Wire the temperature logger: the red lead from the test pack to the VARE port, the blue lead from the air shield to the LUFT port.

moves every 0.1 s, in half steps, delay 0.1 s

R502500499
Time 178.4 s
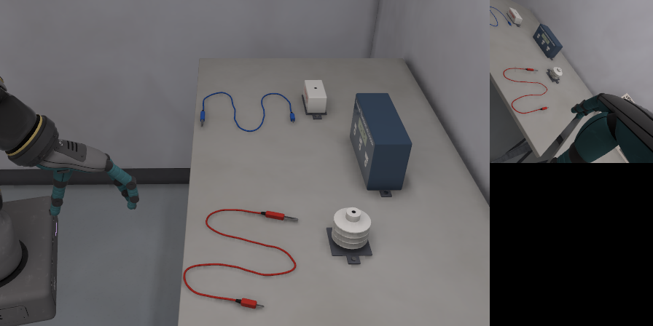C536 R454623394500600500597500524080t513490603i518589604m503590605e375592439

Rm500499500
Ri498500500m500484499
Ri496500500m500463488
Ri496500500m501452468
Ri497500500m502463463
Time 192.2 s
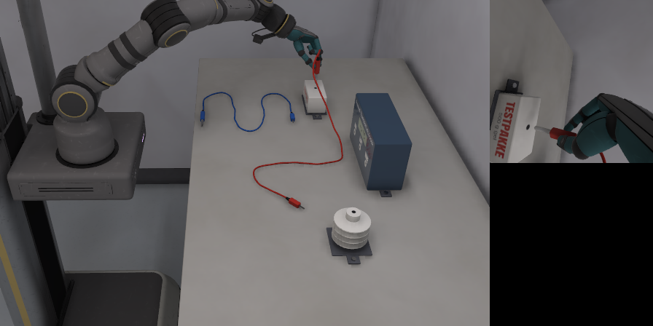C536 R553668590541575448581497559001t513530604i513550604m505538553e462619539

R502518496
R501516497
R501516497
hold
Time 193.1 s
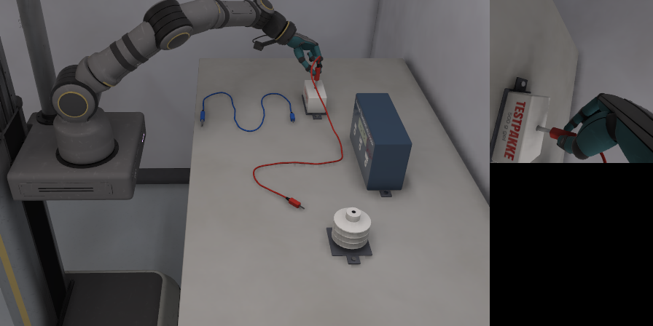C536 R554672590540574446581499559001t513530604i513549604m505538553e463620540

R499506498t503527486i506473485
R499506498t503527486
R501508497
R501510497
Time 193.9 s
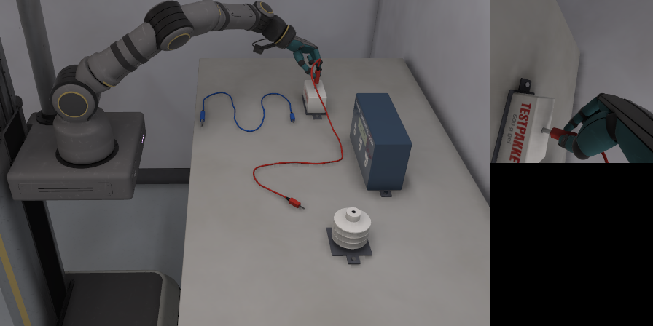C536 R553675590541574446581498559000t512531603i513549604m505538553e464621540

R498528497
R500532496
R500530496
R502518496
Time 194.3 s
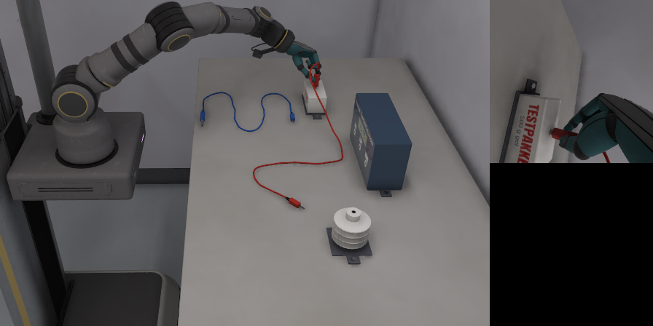C536 R553678590541574446581498559000t510531603i513549604m505538553e464622540

Rt507526486
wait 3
R501502497
R501496497500500500500
hold
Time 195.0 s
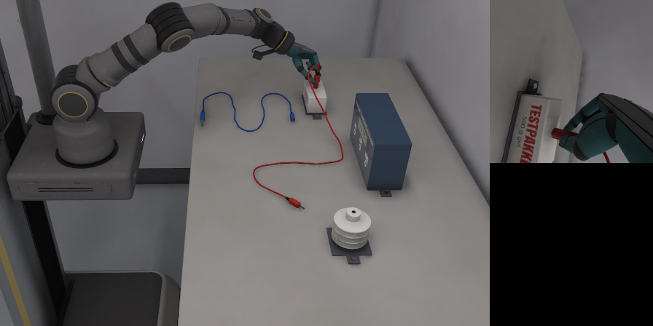C536 R553679590541574446581498559000t511531603i513549604m505538553e464622540

R499496498
hold
R500498500
hold
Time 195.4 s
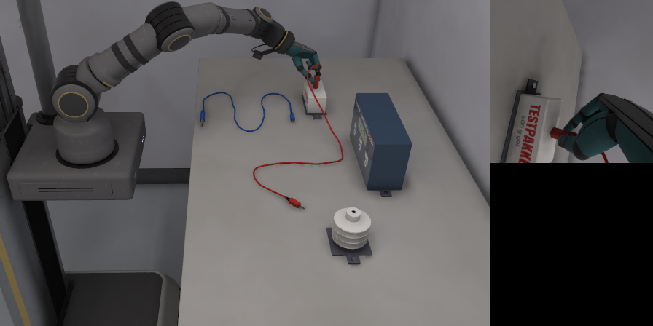C536 R553678590541574446581498559000t512531603i513549604m505538553e464622540

hold
Rt503514494i503486494
R500496500t500501500i500500501
Rt500499500i500501500
Rt500499500i499502500
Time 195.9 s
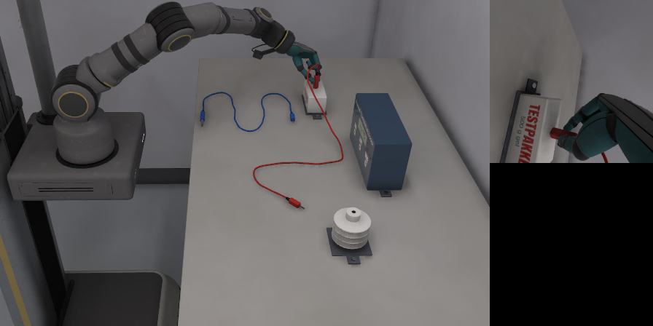C536 R553678590541574446581498559001t513530603i514550605m505538553e464622540

R499498498t500499499i499502499
Rt500498500i500502500
Rt500492500i499507500m500499504
Rt500492501
Rm500498504
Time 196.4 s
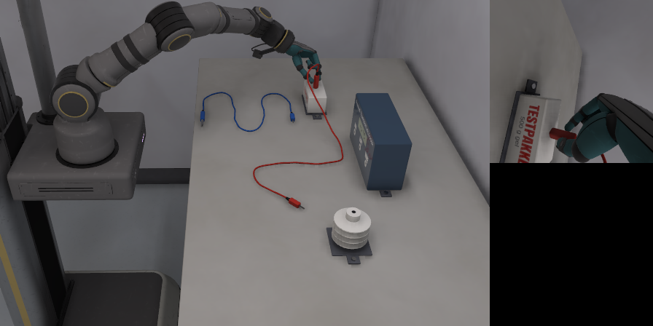C536 R553678590541574446581498559009t512524604i513555605m505537555e464622540

R497492502i500502501m500500505
R491478508m500500505
R476456514503506501500m500501504
R456438516506514503500m500500502
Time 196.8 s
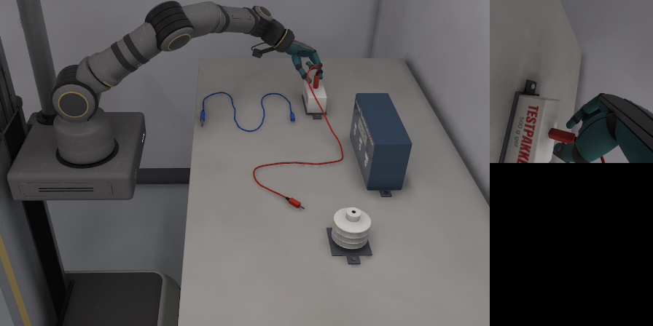C536 R552676591541574446581498559015t512520604i513559606m506536560e463620541

R441430506513528506500m500500501
R435438487520542511500
R437450467526554513500
R444464451530560513500
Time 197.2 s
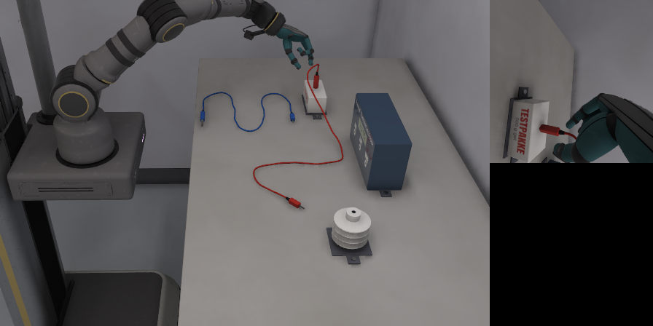C536 R544667592532578446588497548015t512520604i513559606m506536562e460616541

R450476441532562511500
R456484435535564508500e481474467
R460490431535564505500
R463494429535564501500
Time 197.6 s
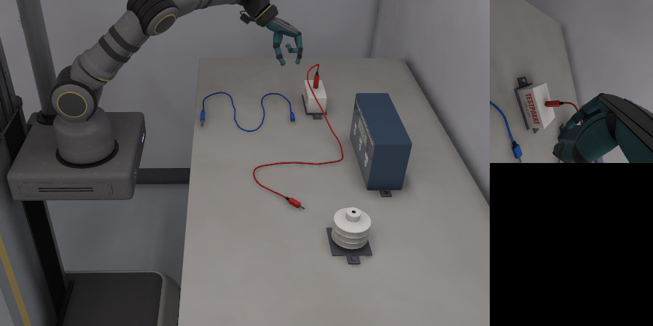C536 R533662582507590457599497510015t512520604i513559606m506536562e455609536

R466498425534562499500
R468500424532562495500
R469504423533562493500
R469506423532562488500
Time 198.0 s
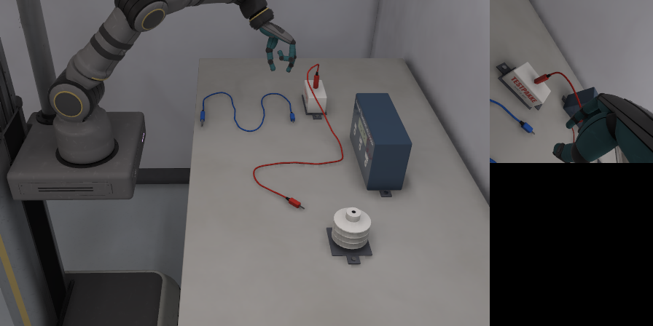C536 R528662572497596473597497478015t512520604i513559606m506536562e451605531

R471506422531564486500
R473508421529564483500
R476510422527562482500
R476512422525562479500
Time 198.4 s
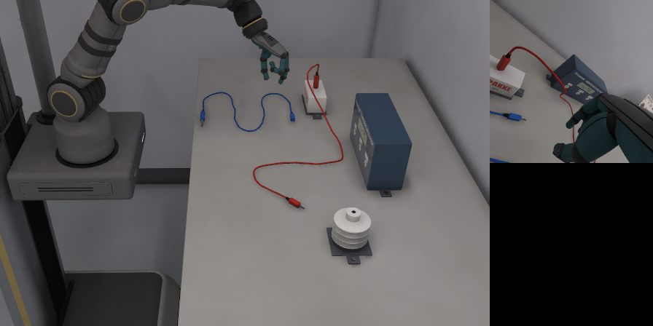C536 R523663559499600495580498440015t512520604i513559606m506536562e440599526

R476512422524562477500
R476514419522562474500
R479514420518562471500
R479516420515562470500
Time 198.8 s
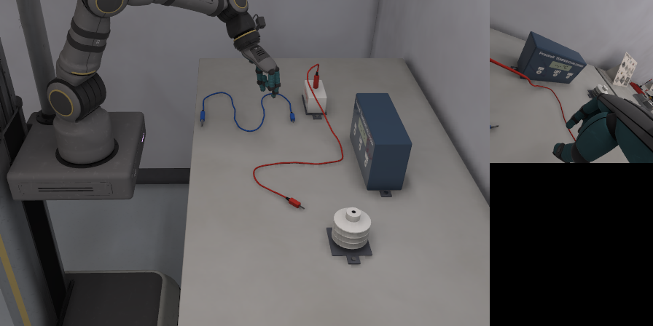C536 R519666546514599507553498415015t512520604i513559606m506536562e431595526

R482518420513562470500
R482520420510562469500
R484520421506562466500
R487522422503562466500
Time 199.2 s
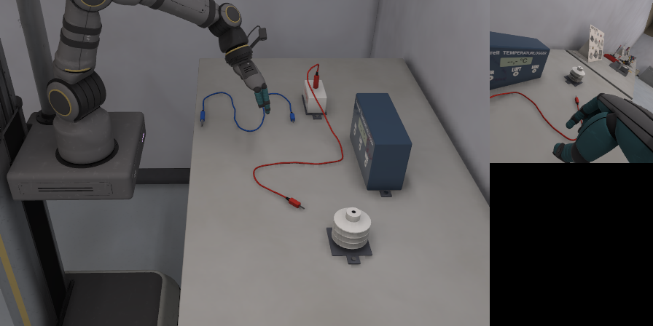C536 R517669533534594506519499402015t512520604i513559606m506536562e427594528

R489524421501562465500
R493526421497562467500
R495528420495562468500
R501530421491562468500
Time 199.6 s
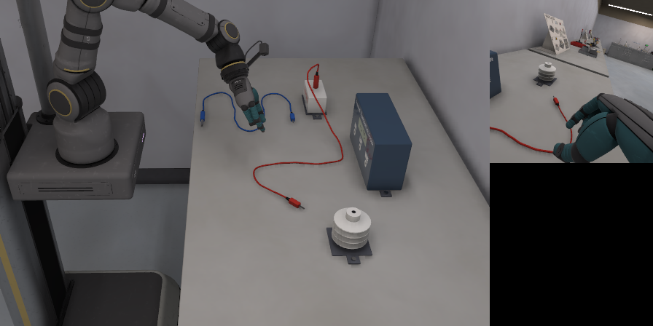C536 R515672519551585490483499401015t512520604i513559606m506536562e431595525

R504532419488562468500
R510536418485562470500
R516542419484558472500
R523546424484552477500
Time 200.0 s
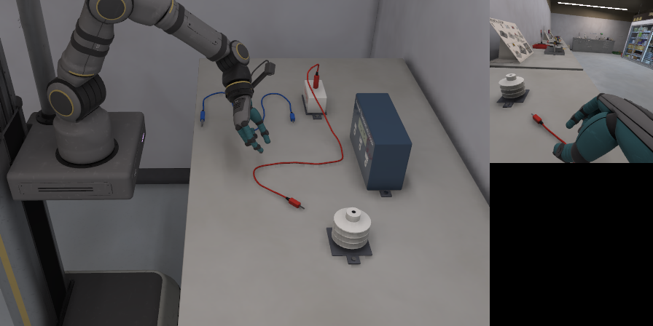C536 R516678504558574465449500414015t512520604i513559606m506536562e443601521

R527548436486540480500e575560473
R529548451490526487500
R522538466493514492500
R513524483
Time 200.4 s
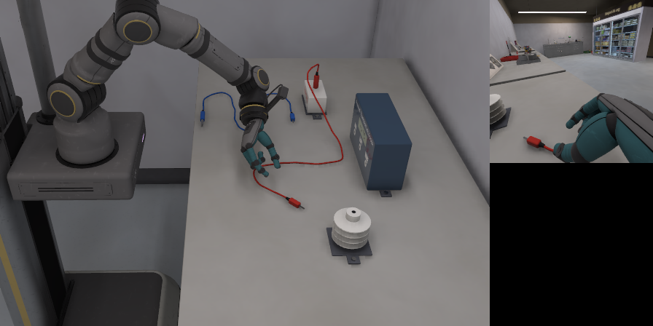C536 R521685493555565447431500428015t512520604i513559606m506536562e455610517

hold
R502502499500500500500
hold
hold
R525508476
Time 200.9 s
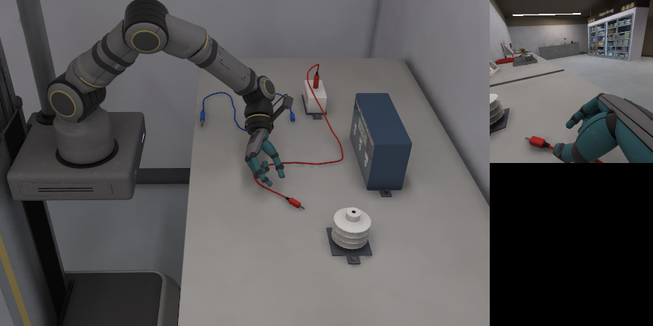C536 R522687492555564446430500429015t512520604i513559606m506536562e456612517

R547520454
R556532445
R545538453t501502500i500497500
R525536472i500496499
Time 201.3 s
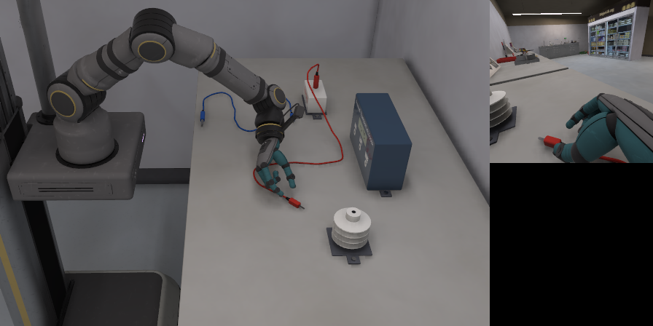C536 R530692485554564446430500429014t512520604i513558606m506536562e460618515

R513528486t501507499i501491498m500500499
R506516494t500501500i500498500m500501501
Rt500504499i500495499m500501500
Rt499499501i499503501m500500501
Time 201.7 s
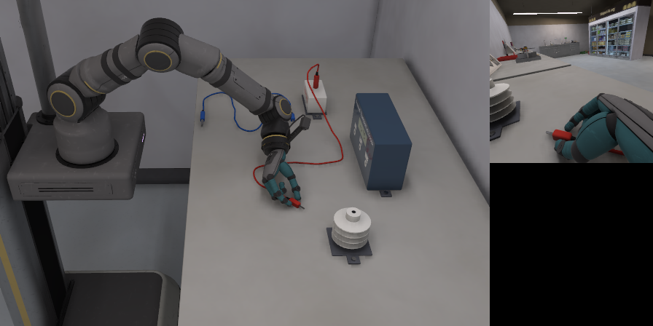C536 R531695483555564446430500429008t513524604i513553605m506536562e462620514

Rt500500501i500499500
R500500500503500501500t500503501i500498501
Rt500505500i500496500
Rt500506500i501496500
R500500500500500500500t500506500i501495500
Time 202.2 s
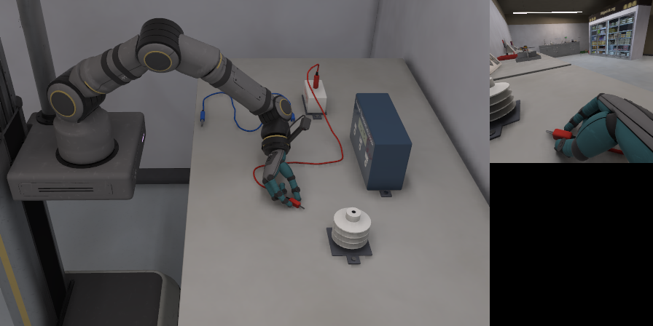C536 R532695483555564446430500429005t513526605i513551606m506536562e462621514

Rt499501500i500499500
Rt500505498i501495498m500500499
Rt500510496i501490496m500500497
Rt501513495i502488495
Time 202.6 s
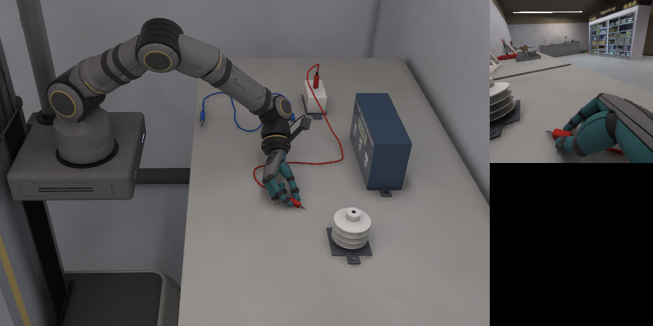C536 R532695483555564446430500429002t513528605i514549605m506536562e462621514

Rt500510497i501491497m500500497
Rt500505498i501495498m500500497
hold
Rm500500497
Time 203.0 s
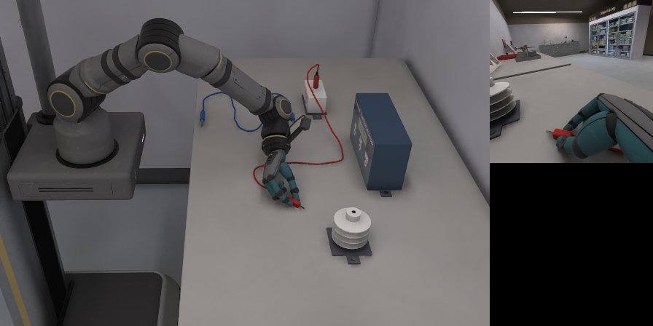C536 R532695483555564446430500429001t513529604i513549605m506537558e462621514

hold
hold
R500482500m500501498
R500462500500498500500
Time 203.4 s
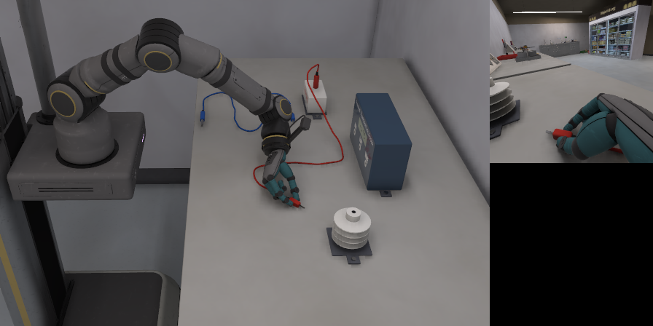C536 R532695483555564446430500429002t513529604i513549605m506537556e462620514

R502436508500490500500
R508422518500478500500
R518430536501462502500
R528450548501446502500
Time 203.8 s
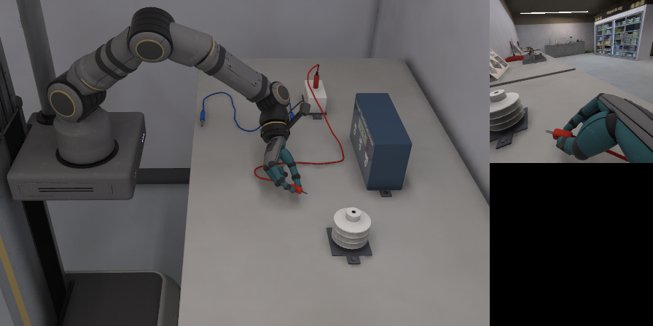C536 R533684486560565453438500422002t513529604i513549605m506538554e456613515

R540478558502436503500
R548500560499432503500
R562516559499432503500t501507498i501494498
R575524558501436502500t501508498i501493498
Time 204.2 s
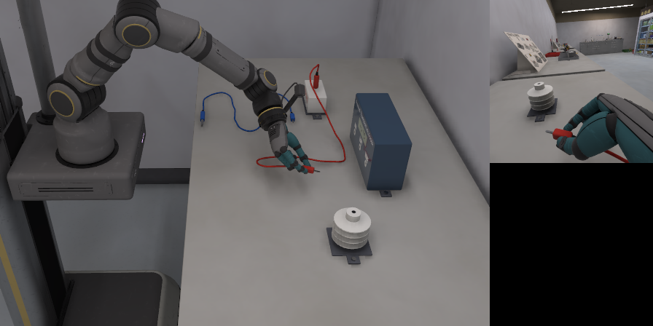C536 R540682495571566474466499406002t513529604i513549605m506538554e452608516

R588524548502446503500t501510497i501491497m500500499
R595520537501458502500t502511497i502490497e538540485
R586514522t502512497i502488496
R572508509502488499500t502513496i502487495m500500499
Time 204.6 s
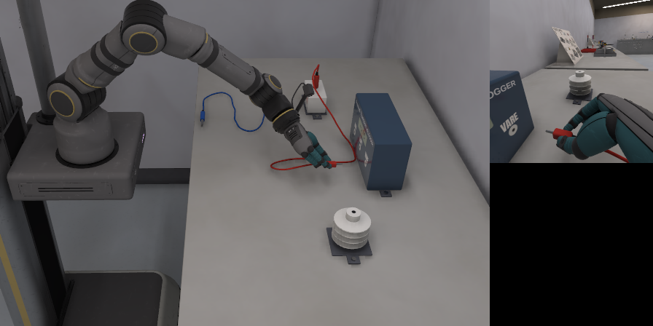C536 R556686504574567497497499400001t513529604i514549605m506538554e457614515

R546502503
R523500500
Rt501511496i502489496
Rt501506498i501493498
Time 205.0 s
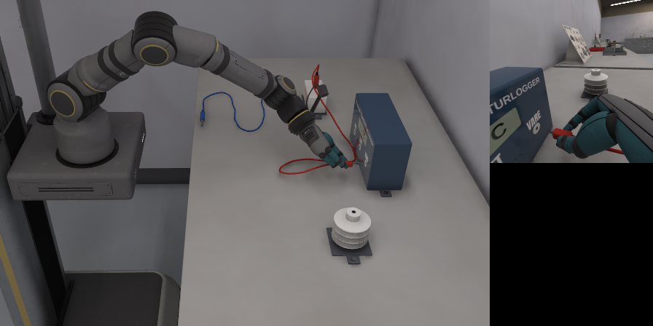C536 R562686505574567499499500400001t513529604i513549605m506538553e460617514

Rt501505498i501495498
Rm500500501
R506500499500498500500
R515498498499496498500
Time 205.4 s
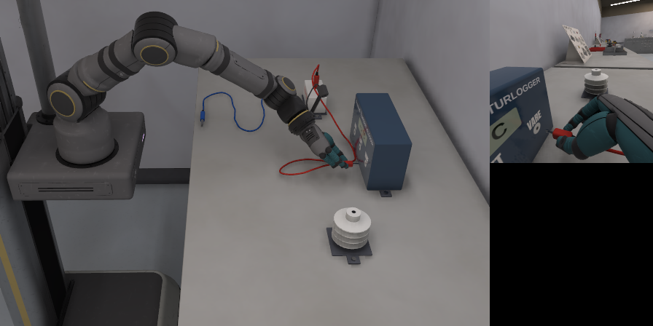C536 R562686505574567499499500400002t514529604i513549605m506538553e460617514

R522498499499494498500
R521498500
R518498499
R516500500
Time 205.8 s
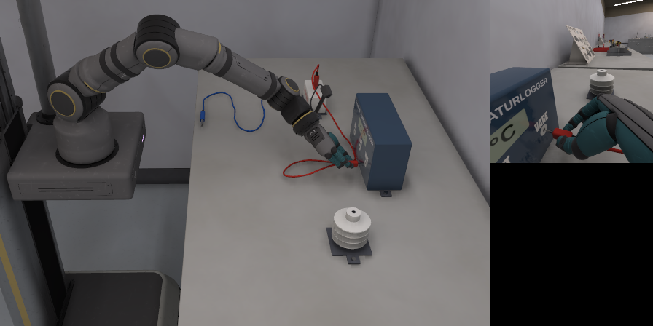C536 R565686505575566501501500400002t514529604i513549605m506538554e462619514

R513500499
hold
Ri501494498
Rt502507498i501492498
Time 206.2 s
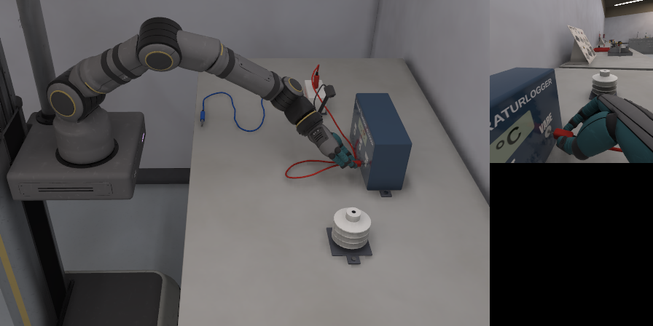C536 R567686505575566501501500400002t513529604i513549605m506538554e462620514

Rt502509497i501491497
Rt502510497i502489497m500500499
R504500500t503514495i503485494
R505500501t504524490i505477489
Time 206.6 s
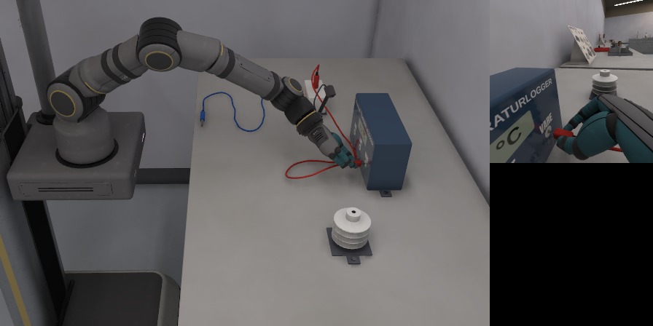C536 R567686505575566501501499400001t513529604i514549605m506538553e462620514

R508500502t504529486i505472484
R511500503
R513500502t505528486i506472484
R514500504
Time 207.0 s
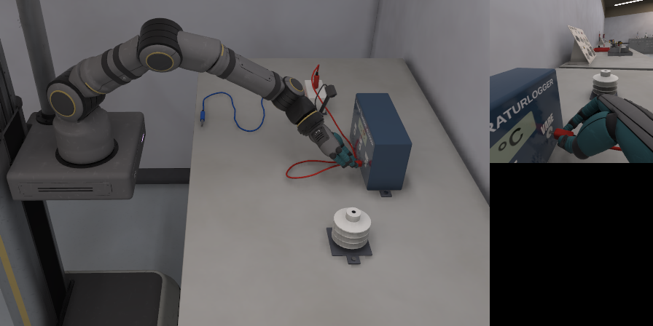C536 R568686505575566501501500400000t512531604i514548605m506538553e463621515

R515500505
R515500505
R515502505
R515502505
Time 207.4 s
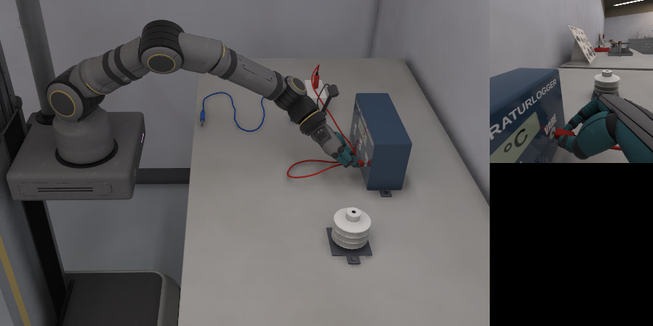C536 R568686505575566500501499400000t512531604i513549605m506538553e464622515

R517502506
hold
R516504507
R510502506
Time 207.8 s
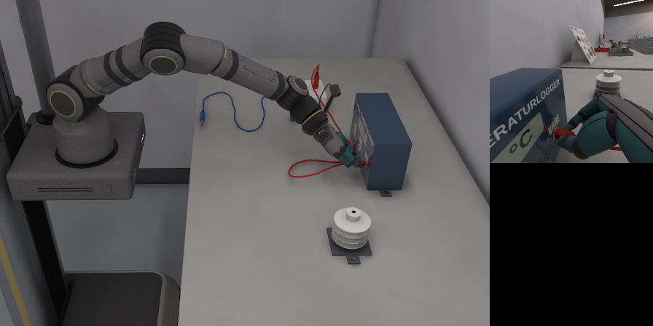C536 R570686505575566500501499400000t512531604i513549605m506538553e464623515

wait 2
R501502502
R493500500
R492500498
hold
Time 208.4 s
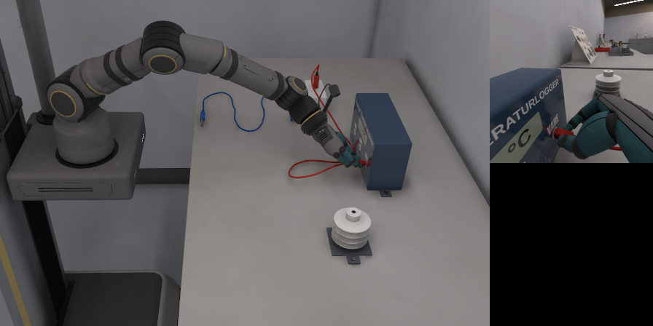C536 R569686505575566501501500400000t513531604i513549605m506538553e464622515

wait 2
R498500501t503522490i504478489
R500500500t501508497i501492497
Rt500499500i500501500
Rt500499500
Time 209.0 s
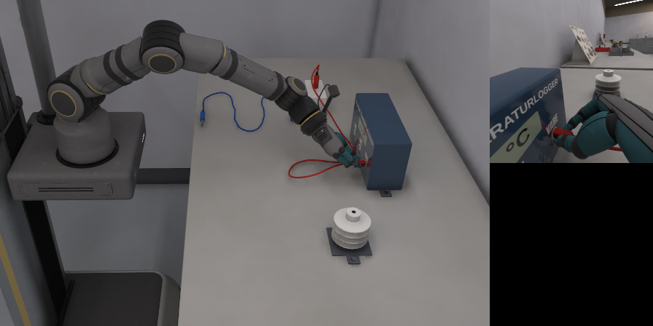C536 R569686505575566501501500400001t514529604i513550605m506538553e464622515

Rt500498500i500501500
Rt500498500i500502500
Rt500494500i500505500m500500501
Rt499492500i499509500m500500503
Ri499506500m500499504
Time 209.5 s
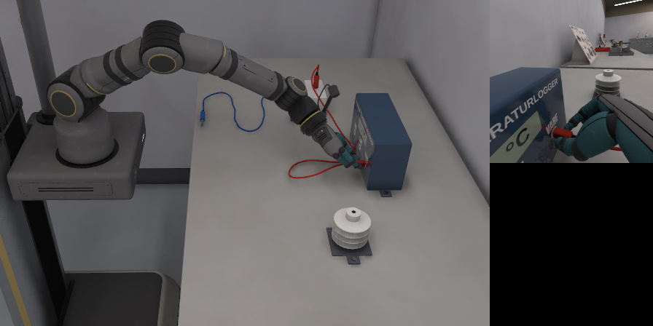C536 R569686505575566501501500400008t514525604i513554605m506538553e464622515

Rm499500505
Rm499500505
R490490499498500501500m500500502
R475480501m500500502
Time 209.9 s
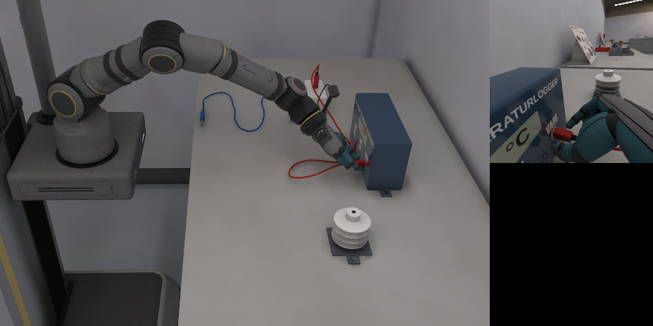C536 R569686505575566501501500400015t513520604i513559605m505537559e463622515

R452464509500494507500m500500502
R433454520499486514500
R416452535499476526500m500500502
R405456548495466535500
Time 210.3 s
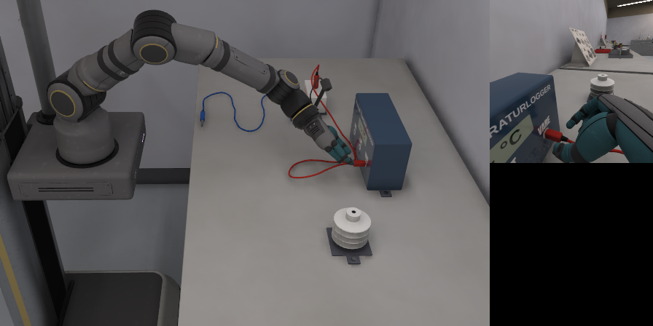C536 R561680507572570504506499400015t513520604i513559605m505537561e455612515

R401464560493460543500
R405470567490456547500m500500501
R408478569489454548500
R412482572486452547500
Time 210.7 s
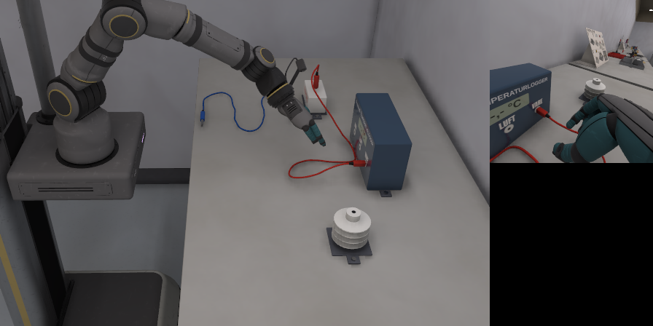C536 R546675516555583513525498403015t513520604i513559605m505537562e444603516

R415486572480452546500
R417488576478452545500
R420490577474452543500
R420492577471452542500
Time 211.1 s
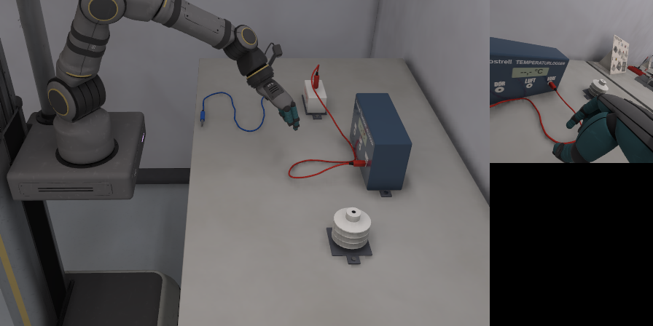C536 R529673530524596514553498416015t513520604i513559605m505537562e432596522

R420494577468452541500
R421496578465452539500
R421498578464452537500
R421500578462452534500
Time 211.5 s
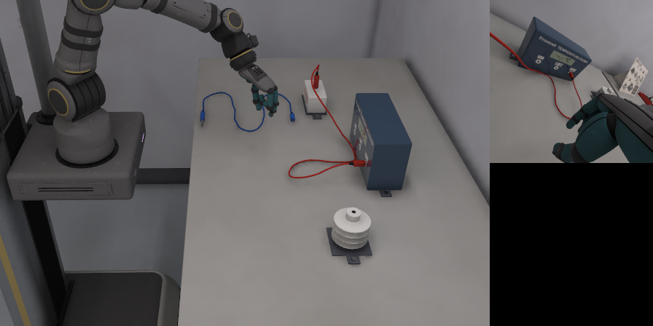C536 R514672542501600498575498434015t513520604i513559605m505537562e428594527

R421502578460452530500
R422506580458452527500e507502512
R422508580456452523500e521506509
R421512578454452520500
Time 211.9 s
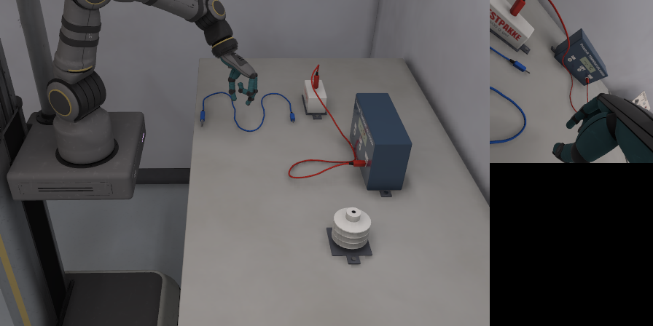C536 R502672553489596476589499454015t513520604i513559605m505537562e427594529

R421514578453452515500
R421518578452454514500
R425526574455456510500
R432534567459460505500
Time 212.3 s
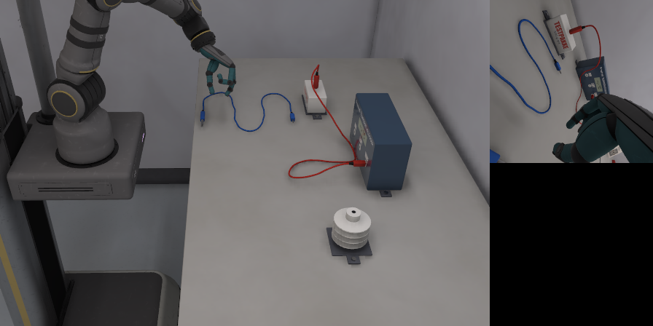C536 R488674565491585448598499481015t513520604i513559605m505537562e433596532

R448542551469468502500
R463548533479480500500
R481540515489490502500
hold
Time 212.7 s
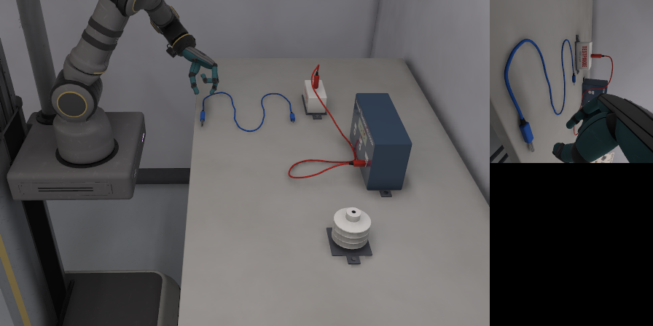C536 R479680574501572430600499501015t513520604i513559605m505537562e443601540

R498508501498498501500
hold
hold
hold
